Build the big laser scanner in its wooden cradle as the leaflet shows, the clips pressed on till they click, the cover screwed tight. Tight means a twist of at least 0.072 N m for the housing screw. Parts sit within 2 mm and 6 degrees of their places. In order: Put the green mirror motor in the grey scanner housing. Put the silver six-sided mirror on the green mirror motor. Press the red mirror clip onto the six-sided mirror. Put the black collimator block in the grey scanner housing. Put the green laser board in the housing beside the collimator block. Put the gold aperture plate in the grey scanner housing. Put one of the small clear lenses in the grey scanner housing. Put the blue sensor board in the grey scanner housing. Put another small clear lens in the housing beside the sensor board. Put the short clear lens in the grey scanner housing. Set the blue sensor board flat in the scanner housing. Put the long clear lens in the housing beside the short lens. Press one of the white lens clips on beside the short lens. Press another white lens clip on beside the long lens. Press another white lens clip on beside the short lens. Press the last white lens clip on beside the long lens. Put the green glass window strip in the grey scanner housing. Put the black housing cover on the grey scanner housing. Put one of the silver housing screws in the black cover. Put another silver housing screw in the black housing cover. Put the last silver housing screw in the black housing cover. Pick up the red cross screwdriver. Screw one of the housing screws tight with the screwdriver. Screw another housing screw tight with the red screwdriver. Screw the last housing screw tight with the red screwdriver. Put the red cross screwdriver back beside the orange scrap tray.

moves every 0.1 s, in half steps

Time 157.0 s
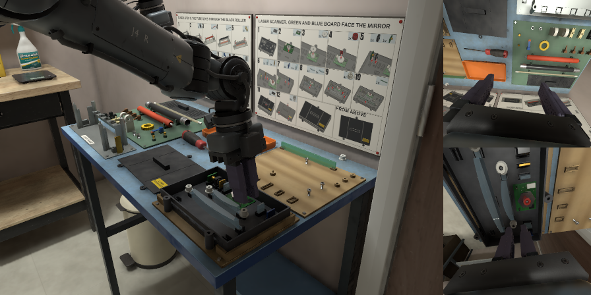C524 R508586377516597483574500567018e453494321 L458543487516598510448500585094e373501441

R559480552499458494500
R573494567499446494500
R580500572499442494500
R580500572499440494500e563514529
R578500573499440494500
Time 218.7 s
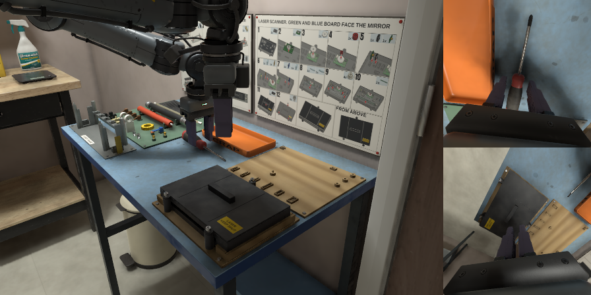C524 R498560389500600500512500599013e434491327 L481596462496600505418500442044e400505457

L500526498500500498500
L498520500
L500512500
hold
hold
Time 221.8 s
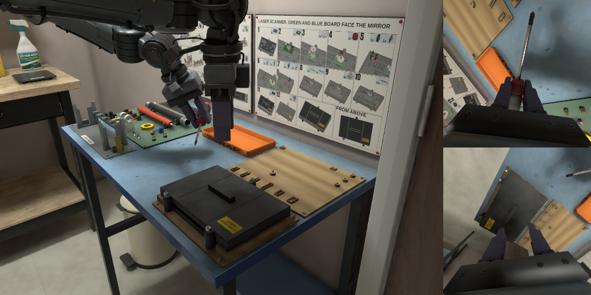C524 R498560389500600500512500599049e434491327 L484579456543590510411541521027e381500483

L507476483514554473500
R500498502 L507476481516554473500e492476554
R497496509 L505476479516556471500
R497490517 L507476481514556472500
R492482530500498500500 L505476479514556473500
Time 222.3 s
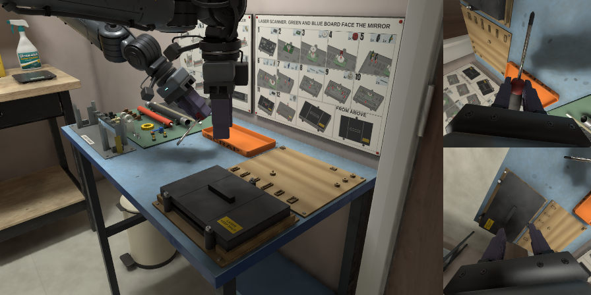C524 R497559391500600500512500599049e437491326 L486572451566575493448553567027e379494497

R490476540 L503474479516554473500
R487472549500498500500 L503474477518550471500
R484470555 L504476475521544466500e508486523
R484468555500498500500 L506478473526530459500
R484468555 L506478473527516455500
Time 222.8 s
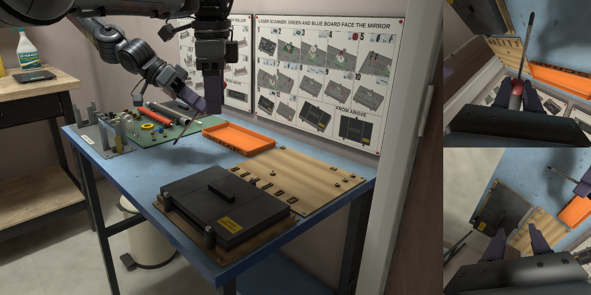C524 R494551404501600500510500600049e456495322 L487566444579556475497544590027e380491503

R482468555500496502500 L504482471527504455500
R483468557 L504484475525494456500
R485468559 L504484475525492454500
R485468557500498500500 L502484473527494453500
R485468557500496500500 L502484475528496457500
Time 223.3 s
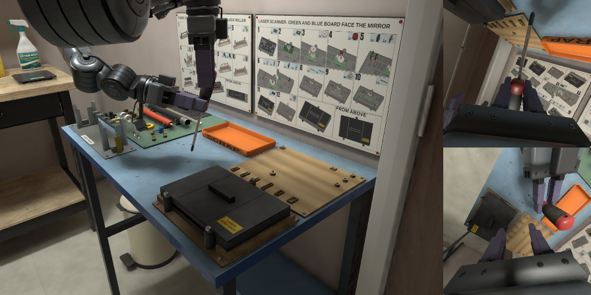C524 R489542419500600500507500600049e469500333 L488561437597522486510518598027e379499487

R484468555 L502484475524498462500e522522444
R486470551 L501486480518500471500
R489474546502498500500 L499490482513502480500
R496482537
R495490521 L499500494505502495500
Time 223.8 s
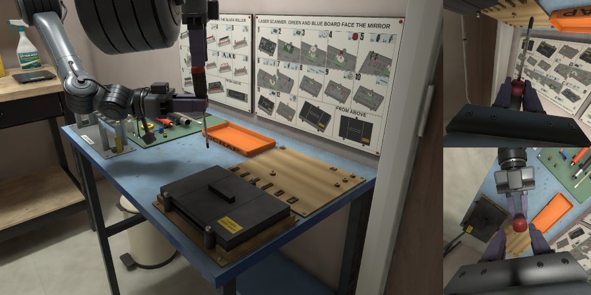C524 R486535432501600500505500600049e474503346 L488558432599501488512501599026e382502477

R498494510 L500500502
hold
hold
hold
R498510500499500496500
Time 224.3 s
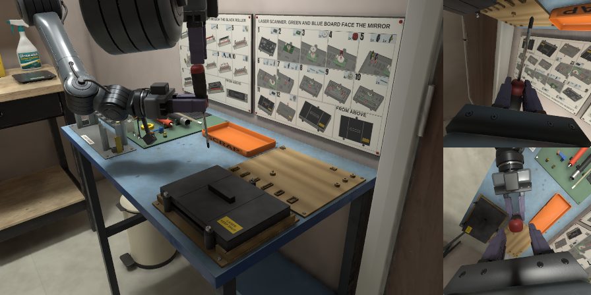C524 R485534433501600500506500600049e474504347 L488558432599500488512500599026e383502477

R496520499501500492500
R498532498500502490500
R497542496501502492500
R500542500501502494500 L500500500
R502538500
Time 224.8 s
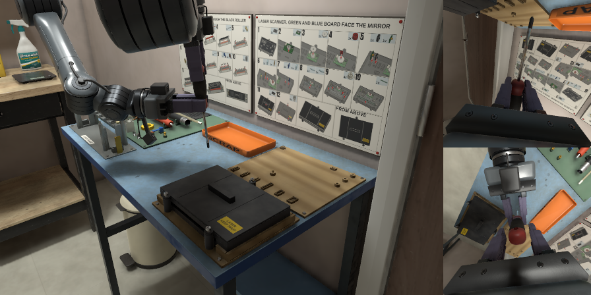C524 R485544433508600500507499600049e479502344 L488558432599500488512500599026e383502477

R504536501500500500500
R502536500
R500530500
R502522500
hold
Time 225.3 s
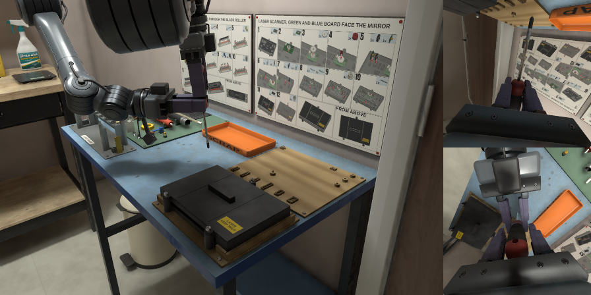C524 R486552433508600500507500600049e477503343 L488558432599500488512500599026e383502477

hold
R500500500
hold
R500500500500500500460
R500500500500500500460
R500500500500502500460
R500500500500502500460
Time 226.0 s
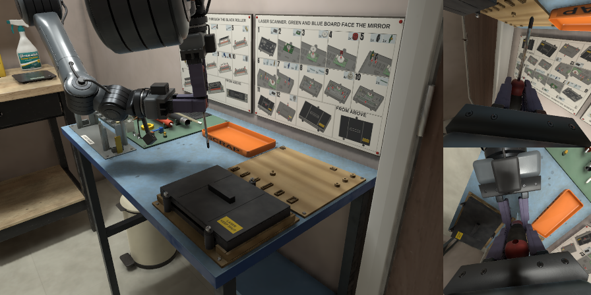C524 R485552433508600500507500600032e477503343 L488558432599500488512500599026e383502477

R500498500500500500468
hold
hold
R500500500
hold
hold
L500500500500500500518
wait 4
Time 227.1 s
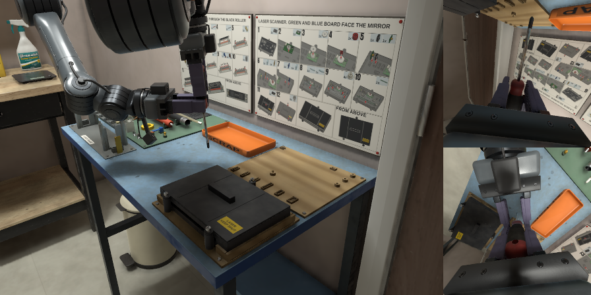C524 R485552433508600500507500600032e477503343 L488558432599500488512500599041e383502477

hold
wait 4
L492500501
L476500504
L456500505
L440500507
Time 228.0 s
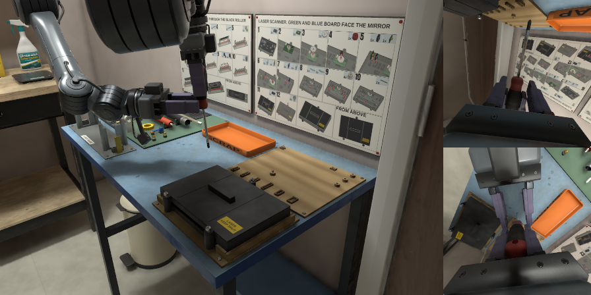C524 R486552433508600500507500600032e477503343 L483558433599500488512500599044e379502478

R501496496500494502500 L440500520
R507492491499480506500 L451500538
R513488480497458509500 L475500559
R519486469498436510500 L500500575e499484543
R526488461499420506500 L519498582
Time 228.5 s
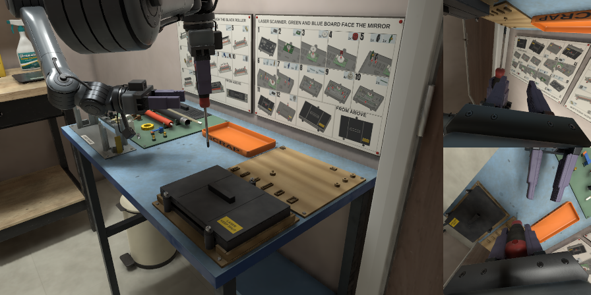C524 R488550428502600500477500597032e467503341 L473558445599500488512500599044e372498487

R532494457498412502500 L523500583
R534498456498410498500 L517500572
R532500457500410498500 L512500551
R532500457500408500500 L509500529
R531500455500408500500 L504500512
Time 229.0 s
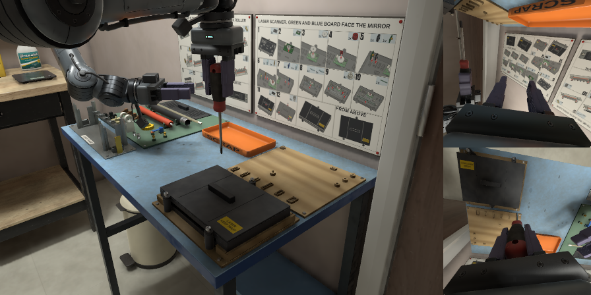C524 R497549417500600501412500547032e452500338 L478558462599500488512500599044e373495494

R531500455500408498500
R531500455498410498500e453494526
R534500456498410498500e455496535
R532500459498408500500e462496538
R532504457498410500500
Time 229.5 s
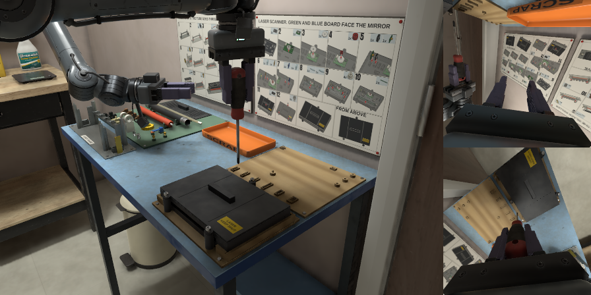C524 R506549404500600500407500463032e438498346 L478558462599500488512500599044e373495494

R532512459500414500500
R525514466500428500500
R517510477500450498500
R510506486500470498500
R505504493
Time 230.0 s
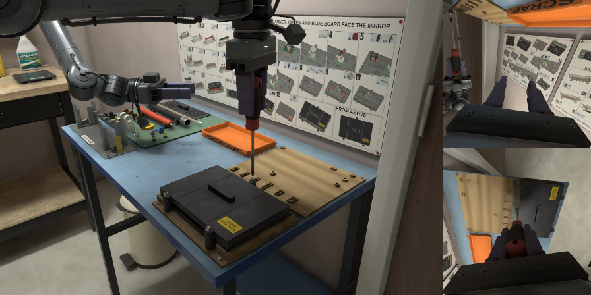C524 R511552396500600500443500418032e435498353 L478558462599500488512500599044e373495494

hold
hold
hold
R498502502
R497504505
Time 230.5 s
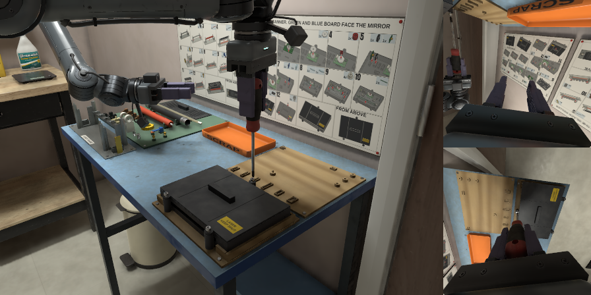C524 R511553396500600500443500418032e435498353 L478558462599500488512500599044e373495494

hold
hold
hold
R500506500
R500512500500508500500
R500508500500546500500
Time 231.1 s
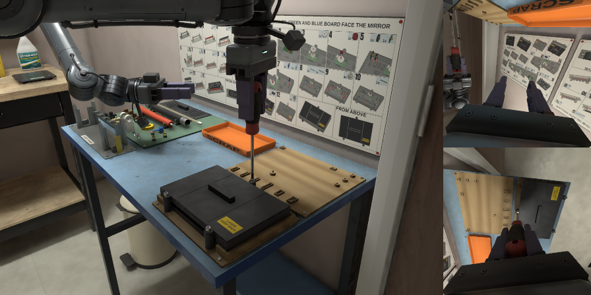C524 R511554397500600500437500422032e436498351 L478558462599500488512500599044e373495494

R500504500500590500500
R500504498500610500500
R500504498500614500500
R498504500498614500500
R498504500500614500500
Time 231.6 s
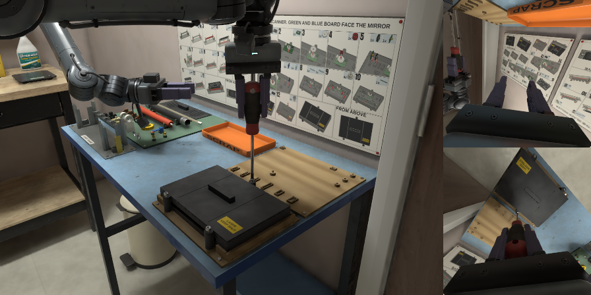C524 R512554397501600500401500513032e438498344 L478558462599500488512500599044e373495494

R498504498500614502500
R498504500500614502500
R498504500500614502500
R498504500500614502500
R496504501500612502500
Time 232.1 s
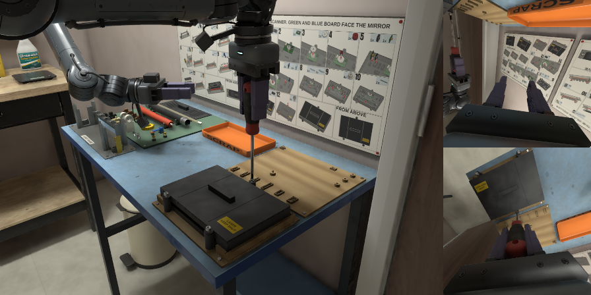C524 R512554397501600500464500593032e443498337 L478558462599500488512500599044e373495494

R496504501500612502500
R496504501500614502500
R496504501500614502500
R496504503500614502500
R498504502500614502500
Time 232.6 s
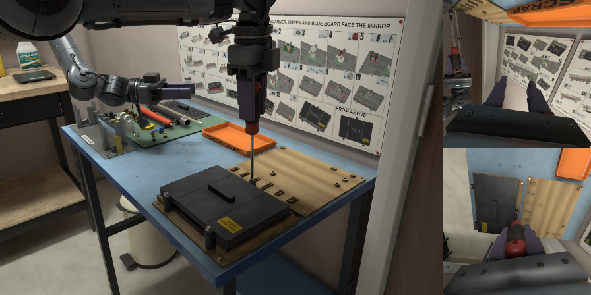C524 R512554397500600500564500576032e451498332 L478558462599500488512500599044e373495494

R498504500500614500500
R498504500502614500500
R498504500502614500500
R498504502500614500500
R498504502500614500500
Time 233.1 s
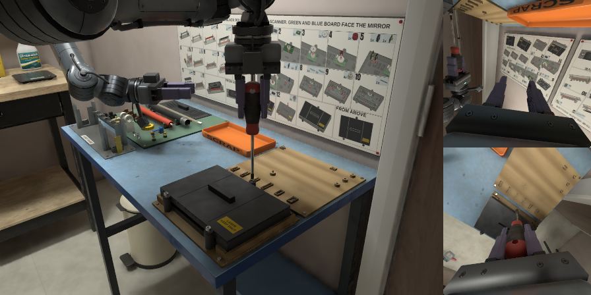C524 R512554397500600500598500480032e460499330 L478558462599500488512500599044e373495494

R498504502500606500500
R498498500500566500500
R498490500502516500500
R498490500500458500500
R500496500500412502500
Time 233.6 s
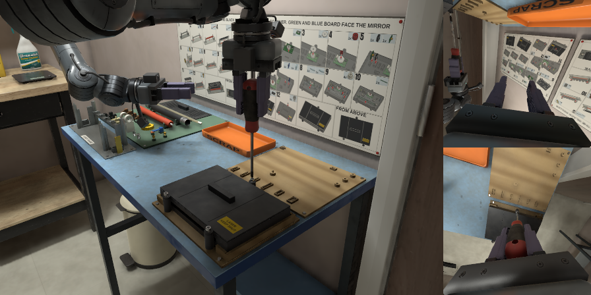C524 R511553397500600500594500465032e465498328 L478558462599500488512500599044e373495494

R500500502500392500500
R500500502500388500500
R502498500500388500500
R500498500502388500500
R498500500502388500500
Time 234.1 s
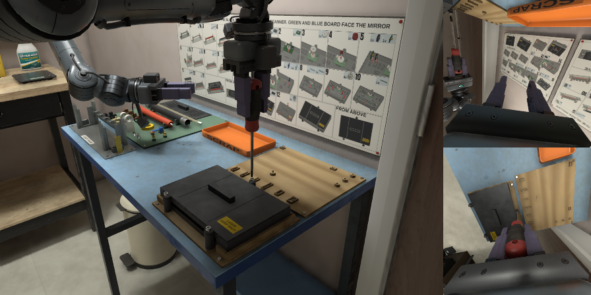C524 R511553397500600500576500565032e455498331 L478558462599500488512500599044e373495494

R498500500500388500500
R502500500500388498500
R502500500500388500500
R498500498500388500500
R500498500500388500500
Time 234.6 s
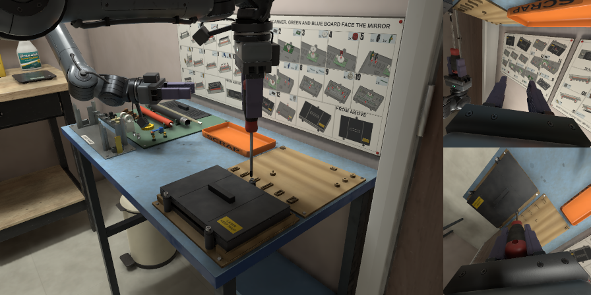C524 R511553397500600500479500598032e446498335 L478558462599500488512500599044e373495494

R500500500500388500500
R500500500500388500500
R500500498500388500500
R500500498500388498500
R500500500500388498500
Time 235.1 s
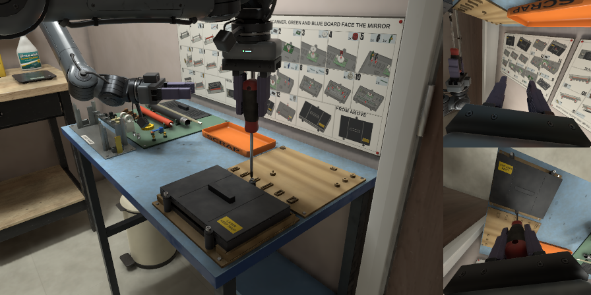C524 R511553396500600500402500518032e439498341 L478558462599500488512500599044e373495494

R500500500500388500500
R502498502500388500500
R500498502500388500500
R500500500498386500500
R500500500500396500500
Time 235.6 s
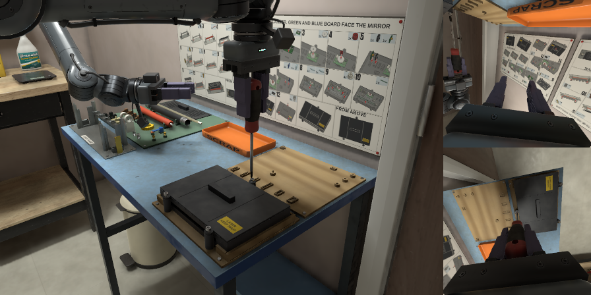C524 R511553397500600500429500430032e436498348 L478558462599500488512500599044e373495494

R502500500500436500500
R500500500500478500500
hold
hold
R500506502
